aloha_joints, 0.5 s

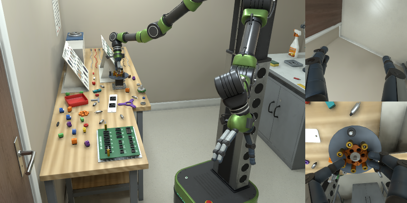R joints 57 42 37 29 -106 50, 436 -665 917, -1 -1 -100, -25 -97 1, 50, tips 0 -33 130, 12 34 134, -12 34 134. L joints 41 37 76 -30 -114 -46, 532 685 1090, 33 34 -88, -94 6 -33, 126, tips 0 75 145, 12 -74 147, -12 -74 147. Torso joints 748. Base. Camera 1102 1258 1654, -40 -81 -43, -90 44 1
[0.715, 0.640, 1.331, -0.523, -1.985, -0.803, 1.00, 0.000, 0.075, 0.145, 0.012, -0.074, 0.147, -0.012, -0.074, 0.147, 0.987, 0.742, 0.652, 0.512, -1.858, 0.869, 0.40, 0.000, -0.033, 0.130, 0.012, 0.034, 0.134, -0.012, 0.034, 0.134, 0.748, 0.000, 0.000, 0.000]

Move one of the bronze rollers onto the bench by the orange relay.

[0.716, 0.638, 1.332, -0.523, -1.985, -0.803, 1.00, 0.000, 0.075, 0.145, 0.012, -0.074, 0.147, -0.012, -0.074, 0.147, 0.991, 0.736, 0.691, 0.524, -1.895, 0.886, 0.39, 0.000, -0.033, 0.130, 0.012, 0.032, 0.132, -0.012, 0.033, 0.132, 0.748, 0.000, 0.000, 0.000]
